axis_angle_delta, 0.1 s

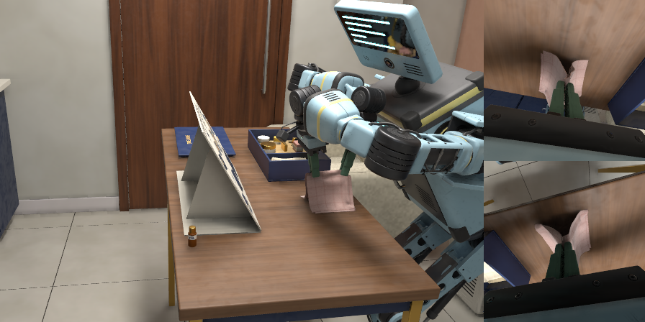R 351 108 99, 21 0 -98, 0 100 0, 3. L 438 110 99, -21 0 -98, 0 -100 0, 4. Base. Camera 877 1293 589, -18 -92 -35, -98 18 4

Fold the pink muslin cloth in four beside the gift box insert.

right position: 0.6 -0.2 2.5; rotation: -0.92 0.38 0.00 0.2; gripper: 0.0
left position: 0.6 -0.2 2.5; rotation: 0.74 0.50 -0.45 0.1; gripper: 0.6
base: 0.0 0.0 0.0
